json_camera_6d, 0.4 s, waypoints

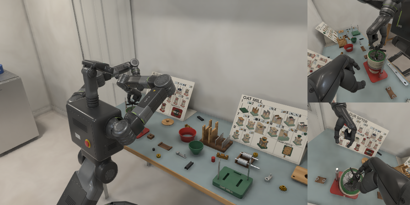R -141 -1 1684, -17 82 55, 78 -23 59, 11, tips 16 28 124, 16 63 125, 7 45 62, -10 43 56, -22 42 50. L -131 -73 1832, -26 96 9, -75 -26 61, 23, tips 15 -20 125, 15 -73 126, 7 -44 74, -10 -40 66, -21 -39 60. Base. Camera 991, -6 -89 -46
{"right": {"position": [-0.141, -0.001, 1.684], "rotation": [-0.608, -0.526, 0.595, 0.775, -0.232, 0.587], "gripper": 0.011, "thumb": [0.016, 0.028, 0.124], "index": [0.016, 0.063, 0.125], "middle": [0.007, 0.045, 0.062], "ring": [-0.010, 0.043, 0.056], "little": [-0.022, 0.042, 0.050]}, "left": {"position": [-0.131, -0.073, 1.832], "rotation": [-0.612, -0.094, -0.785, -0.747, -0.257, 0.613], "gripper": 0.023, "thumb": [0.015, -0.020, 0.125], "index": [0.015, -0.073, 0.126], "middle": [0.007, -0.044, 0.074], "ring": [-0.010, -0.040, 0.066], "little": [-0.021, -0.039, 0.060]}, "base": [0.000, 0.000, 0.000]}

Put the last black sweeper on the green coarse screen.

{"right": {"position": [-0.140, 0.004, 1.687], "rotation": [-0.707, -0.481, 0.518, 0.684, -0.280, 0.674], "gripper": 0.000, "thumb": [0.017, 0.038, 0.122], "index": [0.017, 0.053, 0.122], "middle": [0.007, 0.044, 0.063], "ring": [-0.010, 0.043, 0.055], "little": [-0.021, 0.042, 0.051]}, "left": {"position": [-0.131, -0.073, 1.832], "rotation": [-0.612, -0.094, -0.785, -0.747, -0.258, 0.613], "gripper": 0.023, "thumb": [0.015, -0.020, 0.125], "index": [0.015, -0.073, 0.126], "middle": [0.007, -0.044, 0.074], "ring": [-0.010, -0.040, 0.066], "little": [-0.021, -0.039, 0.060]}, "base": [0.000, 0.000, 0.000]}
